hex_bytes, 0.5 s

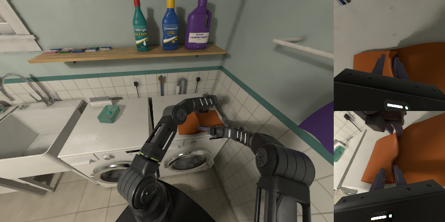R 257 675 526, -57 54 62, 82 36 43, 26. L 231 673 694, -25 84 49, 92 36 -16, 26. Camera 1563, 0 69 72, 100 0 0

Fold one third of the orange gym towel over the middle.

9D484A6876167F253B8E79128485FF4E680A68C906
